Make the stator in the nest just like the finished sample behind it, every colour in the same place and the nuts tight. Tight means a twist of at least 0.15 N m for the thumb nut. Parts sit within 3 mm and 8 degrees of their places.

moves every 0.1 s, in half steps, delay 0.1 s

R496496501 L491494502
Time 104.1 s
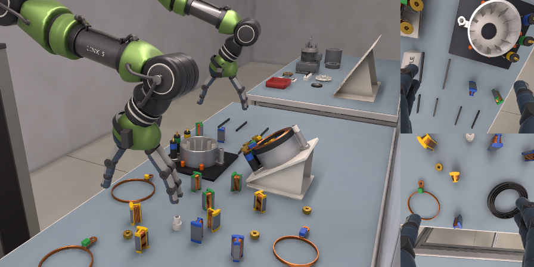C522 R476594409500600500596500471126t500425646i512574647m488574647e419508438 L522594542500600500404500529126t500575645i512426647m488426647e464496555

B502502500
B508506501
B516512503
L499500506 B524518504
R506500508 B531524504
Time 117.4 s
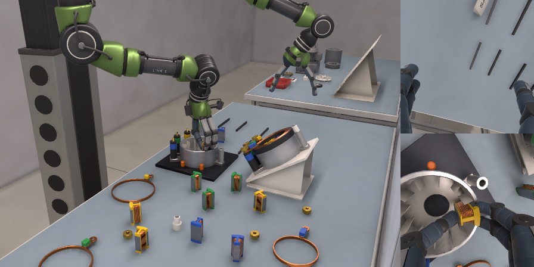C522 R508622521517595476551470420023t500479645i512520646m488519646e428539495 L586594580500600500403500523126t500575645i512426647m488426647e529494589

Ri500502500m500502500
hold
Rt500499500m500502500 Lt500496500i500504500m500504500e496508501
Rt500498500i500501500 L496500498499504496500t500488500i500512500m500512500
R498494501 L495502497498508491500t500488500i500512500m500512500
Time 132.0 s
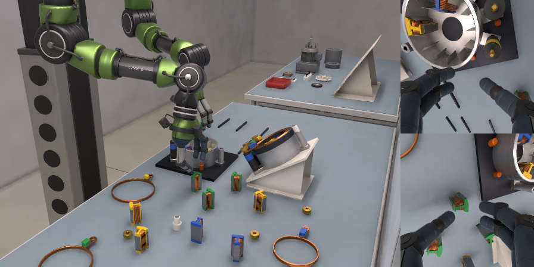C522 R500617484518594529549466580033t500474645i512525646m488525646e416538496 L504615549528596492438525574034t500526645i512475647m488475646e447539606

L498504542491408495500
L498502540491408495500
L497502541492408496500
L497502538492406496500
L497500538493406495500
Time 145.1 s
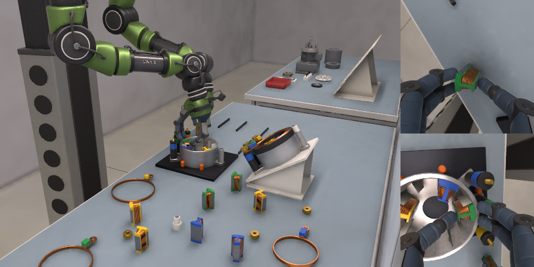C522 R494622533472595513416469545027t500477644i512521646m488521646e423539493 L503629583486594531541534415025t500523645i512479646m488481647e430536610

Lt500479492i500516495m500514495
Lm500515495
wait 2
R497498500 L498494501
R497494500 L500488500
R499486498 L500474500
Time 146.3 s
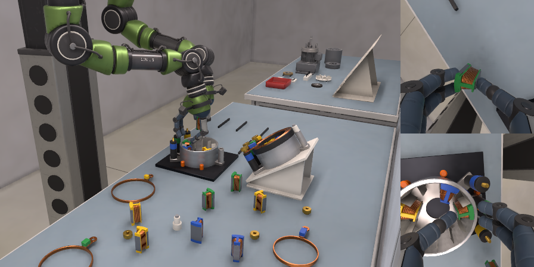C522 R493618531473595513417470548029t500476645i512523646m488523646e420539492 L504622581487594531536533413022t500520644i512481646m488481646e429536611

R481492370496548495500t500498501 L512462429498576501500
R485496356496552495500 L514464422497584500500
R489496348495554494500 L515464419496588501500
R489498342495556494500 L515466419496588501500
R484498339498556494500 L516466418497588500500
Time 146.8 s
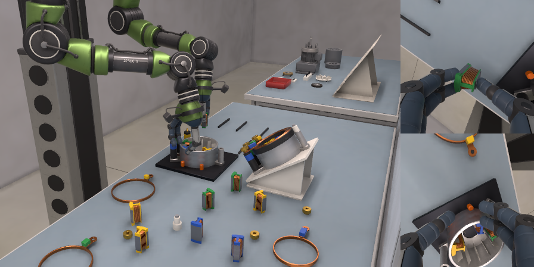C522 R491616505481596519436473572033t500474645i512524646m488524646e408537491 L507614568504595532488533406022t500520644i512481646m488481646e435537611

R479498335499556496500 L514466418497588500500
R467498334500556497500 L514466418499588498500
R460496335500556497500 L511468417500588500500
R451496339502556499500 L511474417502588499500
R445498344502556499500 L509480416502588499500
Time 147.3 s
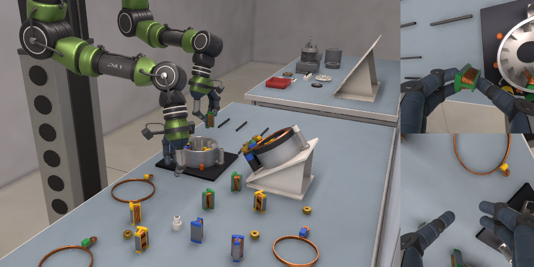C522 R487616472493596525468474591033t500474645i512524646m488524646e406537501 L511607551523595523435532431022t500520644i512481646m488481646e445539606

R444498350503554500500 L508490417500588497500
R447498353504554502500 L505500419500584500500
R454498353507554502500 L502512432500570500500
R460500353507554502500 L500520449500554500500
R468504370507546502500 L498522468500534500500
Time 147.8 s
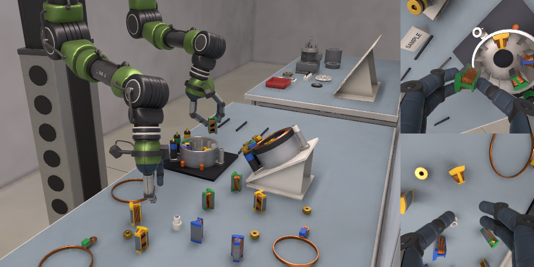C522 R477616441504595530505470595033t500474645i512524646m488524646e417538503 L513606534533594507408534481022t500520644i512481646m488481646e454539598

R475508392507538502500 L498518484500518500500
R483510427504526502500i500501500
R489508458
hold
R496500495498502501500 L498500504
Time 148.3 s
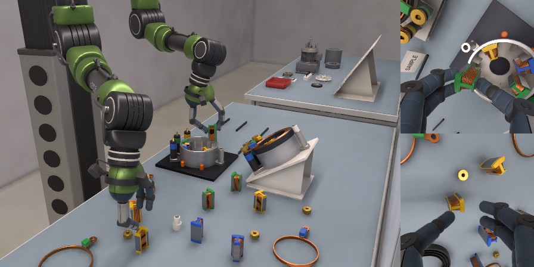C522 R472618421511594533529465589033t500474645i512525646m488524646e427539490 L513610529534594502406534495022t500520644i512481646m488481646e456539595

hold
hold
hold
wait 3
R501498504
hold
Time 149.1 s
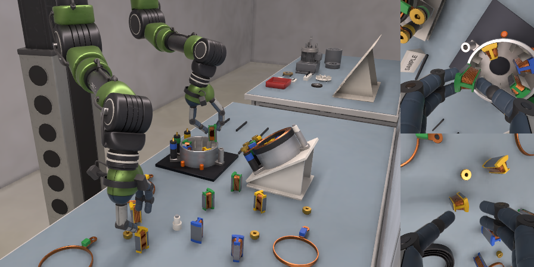C522 R472618420511594532530466589033t500474645i512525646m488524646e428539490 L513610529534594502406534495022t500520644i512481646m488481646e456539595

hold
hold
hold
L500500503498502501500
L498502504497502505500
L498506504496502508500
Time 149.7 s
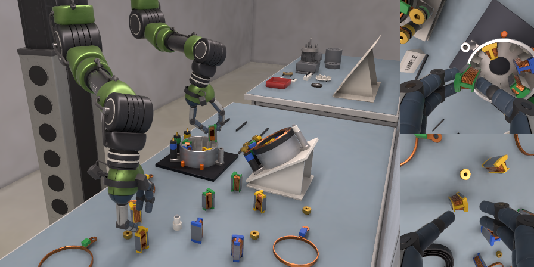C522 R472618420511594532530466589033t500474645i512525646m488524646e428539490 L513610529533594501406533495022t500520644i512481646m488481646e456539595

L498510504
L500512503
L500514503
L498514501
L497514502
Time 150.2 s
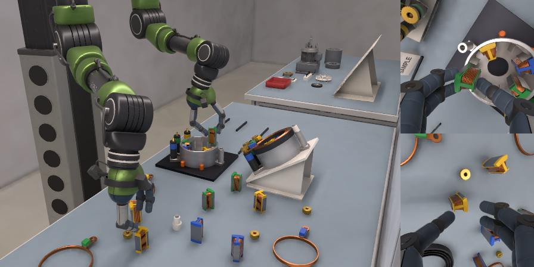C522 R472618420511594532530466589033t500474645i512525646m488524646e428539490 L513613529530595500405530495022t500520644i512481646m488481646e457538594

L498512501
L498512501
L500512503
L498514504
L498514501
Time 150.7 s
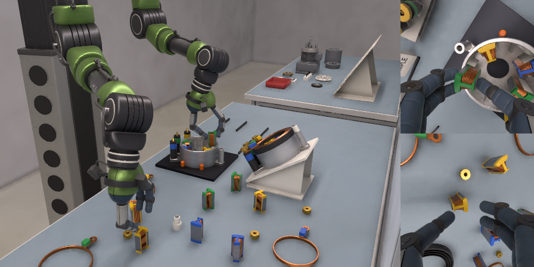C522 R472618420511594532530466589033t500474645i512525646m488524646e428539490 L513616530530595500405530495022t500520644i512481646m488481646e457538594

L498514501
L498512501
L498512501
L498512501
L498514501
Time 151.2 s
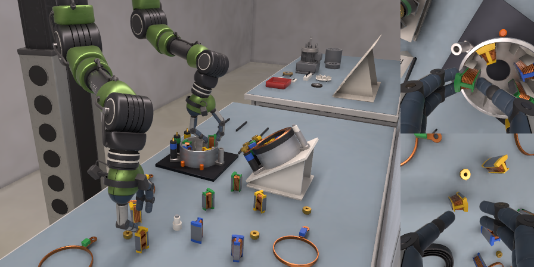C522 R472618420511594532530466589033t500474645i512525646m488524646e428539490 L513619529530595500405530495022t500520644i512481646m488481646e458538593

L498514501
L498510501
hold
hold
hold
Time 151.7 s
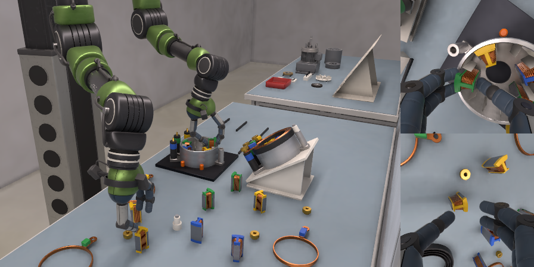C522 R472618420511594532530466589033t500474645i512525646m488524646e428539490 L513621529530595500405530495022t500520644i512481646m488481646e458538593

R498514501 Lt500485495i500513496m500513496
R497532500 L498500501t500494499i500505499m500505499
R497548500 Lt500501500i500499500m500499500
R497554500500502500500 Lt500501500i500498500m500498500
R498546501 Lt500501499i500498500m500498500
R498532501
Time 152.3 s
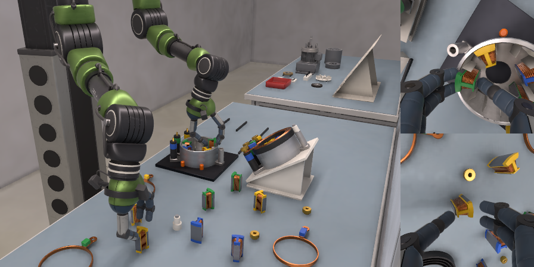C522 R472624420511594533530466589033t500474645i512525646m488524646e429539488 L513622529530595500405530495026t500522645i512479647m488480646e458538593

R498516501500500500500
hold
hold
Rt500504500i500497500m500497500
Rt500505500i500496500m500496500
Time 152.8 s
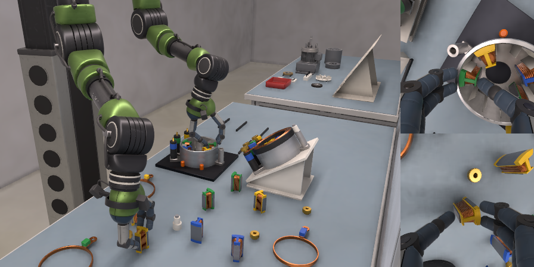C522 R472629420511594533530465589033t500474645i512525646m488524646e430538486 L513621529530595500405530495027t500523644i512478647m488479646e458538593

Rt500505500i500496500
Rt500505500i500496500m500496500
Rt500500499i500496500m500501500
Rt500507498i500495499m500495499
Rt500515494i500489497m500489497
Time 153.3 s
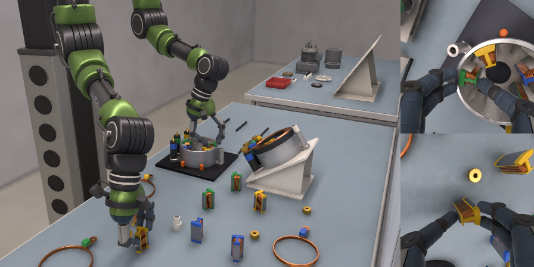C522 R472629420511594533530465589026t500478645i512521647m488522646e430538486 L513621529530595500405530495027t500523644i512478647m488479646e458538593

Rt500522491i500485494m500484494
Rt500520491i500485494
Ri500484494m500484494
Rt500520492
Rm500485495
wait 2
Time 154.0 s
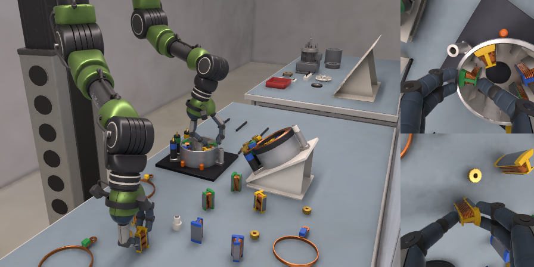C522 R472629420511594533530465589022t500481644i512520646m488520646e430539486 L513621529530595500405530495027t500523644i512478647m488479646e458538593

R500494503 L498496504
R500488503 L498494504
R500474503 L498486504
R501462507 L499480506500498500500t500499501i500501500
R509452524500494500500 L501472517497490502500t500499500i500503499m500503499
R517450548500490503500 L503470533494480505500t500500501i500501500m500500501
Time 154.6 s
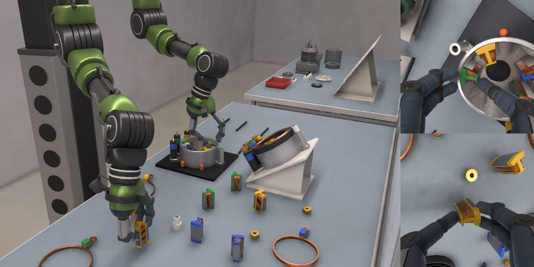C522 R472625420511594533530465589022t500481644i512520646m488520646e429539487 L513619530530595500405530495026t500522645i512479647m488479646e458538593

R530456586500482503500 L507470563488462507500t500497499i500504499m500504499
R539464617501476504500 L511472591486444511500t500500501i500499501m500499501
R544470642501470504500 L513472610483430514500m500499500
R545472653502466503500 L515472621481422515500
R543474660502466503500 L516472626484420515500i500499500
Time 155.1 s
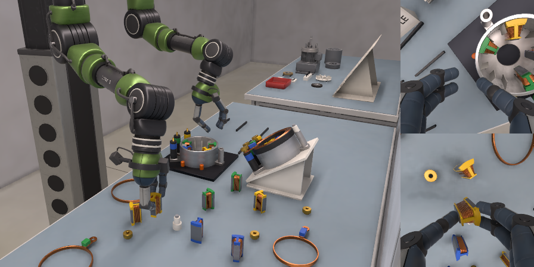C522 R480617440503594533517467593022t500481644i512520646m488520646e423539497 L515613545523597500410521461025t500522645i512480647m488480647e451539601

R539474661501464502500 L516472626484418515500
R536474661503464500500 L516472626487416516500
R534474662504464499500 L516472626490416516500
R534472662504464499500 L514472627492416516500
R530472663504462499500 L514474627495416517500
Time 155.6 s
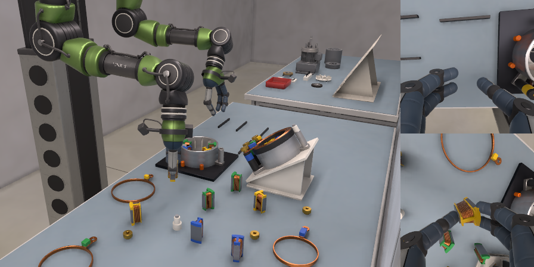C522 R488612473493594533494467594022t500481645i512520646m488520646e411538500 L518608571511599499446505416026t500522646i512479647m488479647e439538605

R530470663504462499500 L514476620497420515500
R528472664503462498500 L512478605498430514500
R528474664505464496500 L508484581500446510500
R527478665505464496500 L507488553502464506500
R523488663505464496500 L502494529
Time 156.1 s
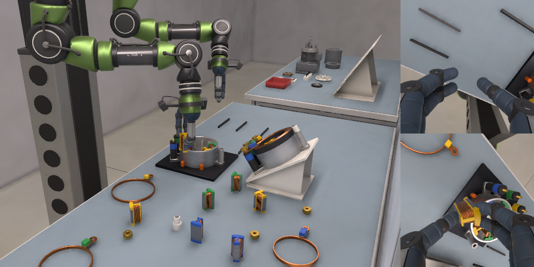C522 R494607506486594531469466589022t500481644i512520646m488520646e411538493 L521603592501600499493499400026t500522646i512479647m488479647e436538600

R519498659505466496500 L500496513501492502500
R514510637503472495500
R509520608503480498500
R505522570503488498500
R502518537
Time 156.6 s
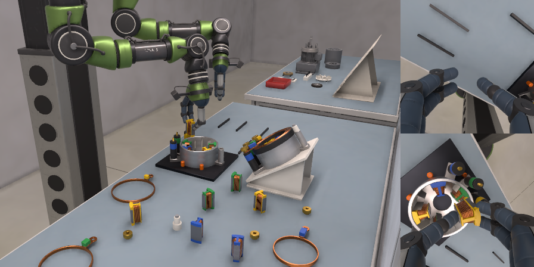C522 R497608534482594528451466580022t500481645i512520646m488520646e422539493 L521603595500600500499500400026t500522646i512479647m488479647e436538600

R500510516502496499500
hold
hold
hold
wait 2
R497500500
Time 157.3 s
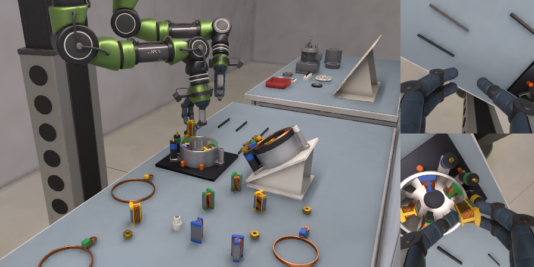C522 R498610537482594529449466579022t500481645i512520646m488520646e424539494 L521603595500600500499500400026t500522646i512479647m488479647e436538600

R496500498
hold
hold
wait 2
R499500498496502498500
R499502498492502496500
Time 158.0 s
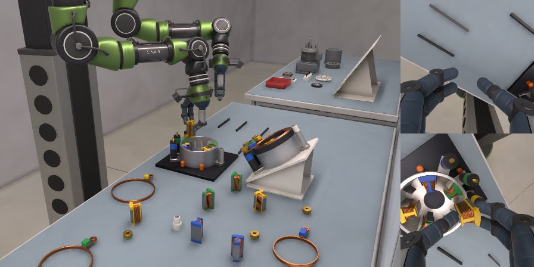C522 R497610537482594529449466579022t500481645i512520646m488520646e424539494 L521603595500600500499500400026t500522646i512479647m488479647e436538600

R499506498
R500510500
R498512501497502500500
R497514500
R497514500
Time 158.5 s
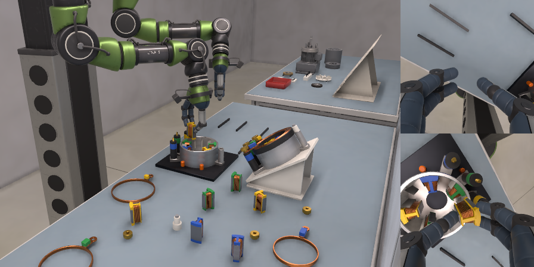C522 R498612537483595525449470581022t500481645i512520646m488520646e425539494 L521603595500600500499500400026t500522646i512479647m488479647e436538600

R499514498500500500500
R499512498
R497514500
R497514500
R497514500
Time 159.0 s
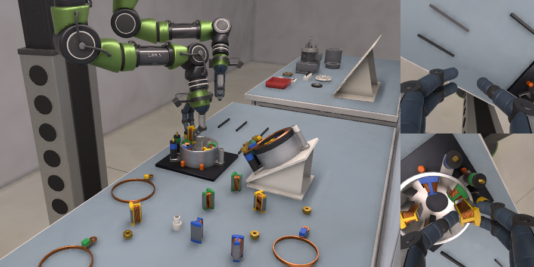C522 R498615537483595525450470581022t500481644i512520646m488520646e425539494 L521603595500600500499500400026t500522646i512479647m488479647e436538600

R497512500
R497512500
R497512500t500519493i500484494m500484495
R497514500
R499514498
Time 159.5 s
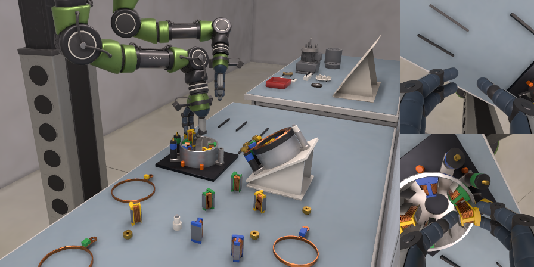C522 R498618537483595525450470581022t500481645i512520646m488520646e426539495 L521603595500600500499500400026t500522646i512479647m488479647e436538600

R499514498
R499512498
R497508500
R497504500
hold
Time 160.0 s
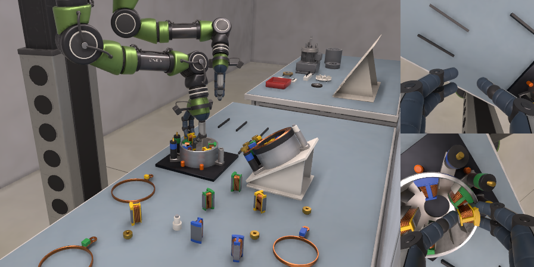C522 R498621537483595525450470581022t500480645i512519646m488519646e427539495 L521603595500600500499500400026t500522646i512479647m488479647e436538600

hold
R497500500t500516494i500488496m500488496
Rt500506498i500495499m500495499
Rt500499500i500501500m500501500
Rt500498500i500502500m500502500
Ri500502500m500502500
hold
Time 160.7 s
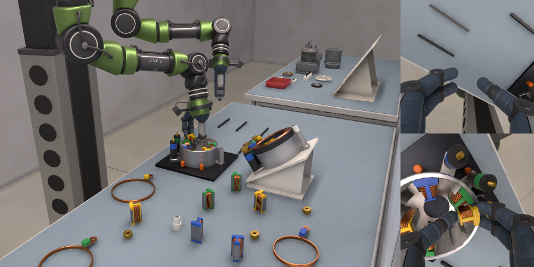C522 R498622537483595525450470581026t500478645i512521646m488521646e427539495 L521603595500600500499500400026t500522646i512479647m488479647e436538600

Rt500498500
R497496500i500501500m500501500
R499494498
R499486498t500499500
R499480496500502500500t500498500i500503500m500503500
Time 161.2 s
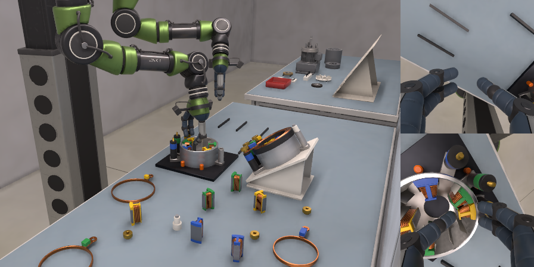C522 R498621537483595525450470581029t500476645i512522646m488522646e427539495 L521603595500600500499500400026t500522646i512479647m488479647e436538600

R501476482499510498500
R502476460496522498500
R507480425493540498500
R510486394492558496500
R515492368492572496500
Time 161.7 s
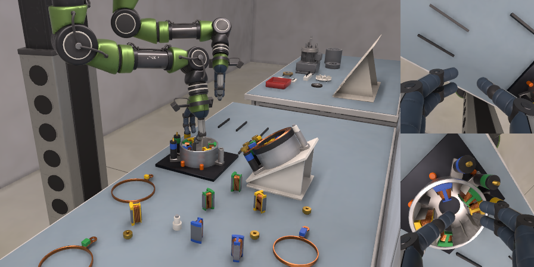C522 R499617529488596525462472588034t500474645i512525646m488525646e424539494 L521603595500600500499500400026t500522646i512479647m488479647e436538600

R516494354493580495500
R517496348495584497500
R517496345496586495500
R517498345499586496500
R517498345503586495500
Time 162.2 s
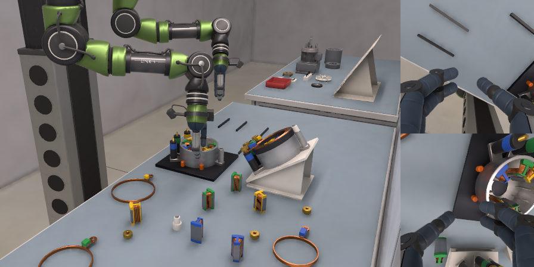C522 R503616499505597525515475596034t500474645i512525646m488525646e419539493 L521603595500600500499500400026t500522646i512479647m488479647e436538600

R517498345506586495500
R517500348508584494500
R517504364509574495500
R513508388509562495500
R509510421508542497500
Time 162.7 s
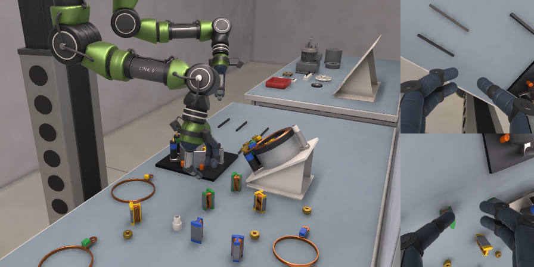C522 R508616469522595523563468570034t500474645i512525646m488525646e425539494 L521603595500600500499500400026t500522646i512479647m488479647e436538600

R502510455503524498500
R499506480
R499502493
R499500498500502500500
hold
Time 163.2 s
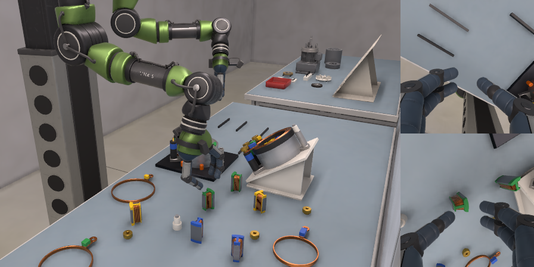C522 R509618461527594522572466560034t500474645i512525646m488525646e429539493 L521603595500600500499500400026t500522646i512479647m488479647e436538600

hold
R500516500
R502534499
R500550500499498498500
R500556500
R498546501
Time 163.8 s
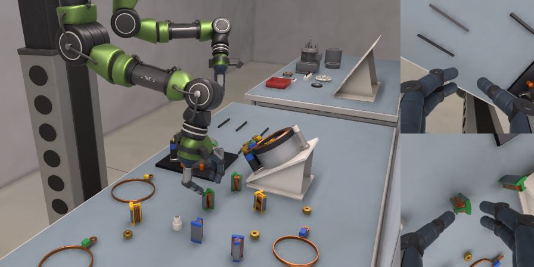C522 R509622461527594522573465559034t500474645i512525646m488525646e431539492 L521603595500600500499500400026t500522646i512479647m488479647e436538600

R498532501
R497516500
hold
hold
Rt500504500i500497500m500497500
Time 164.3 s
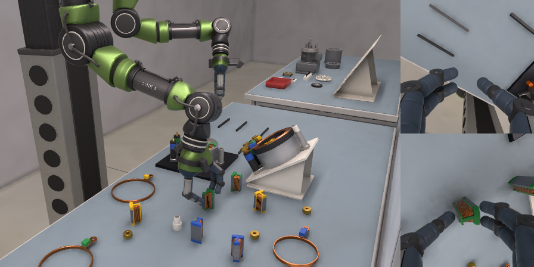C522 R509629461527594522572465560034t500474645i512525646m488525646e433539491 L521603595500600500499500400026t500522646i512479647m488479647e436538600

Rt500505500i500496500
Rm500496500
Rt500505500i500496500m500496500
Rt500499500i500501501
Rt500503499i500499500m500499500
Rt500511496i500492498m500493498
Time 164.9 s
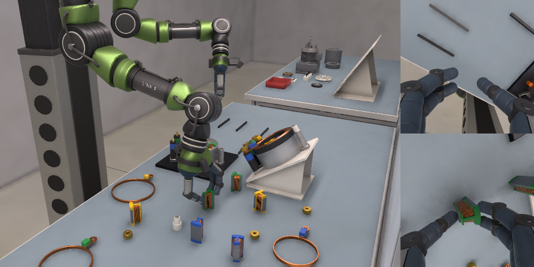C522 R509629461527594522572465560026t500478646i512522647m488522646e433539491 L521603595500600500499500400026t500522646i512479647m488479647e436538600

R498500501t500519492i500486495m500487496
Rt500521491i500484494m500485494
Rm500484495
hold
Rm500485495
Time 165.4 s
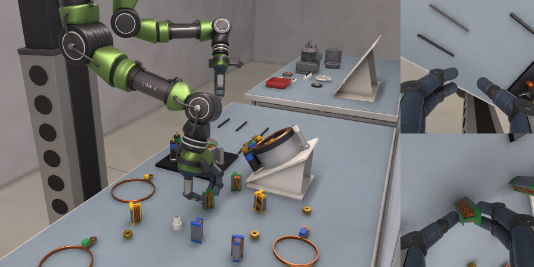C522 R509629461527594522572465560022t500481644i512521646m488520646e433539491 L521603595500600500499500400026t500522646i512479647m488479647e436538600

Ri500485495
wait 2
R498494501
R498488501
R498474501500502500500
R499462506498504501500
R500452523500512503500
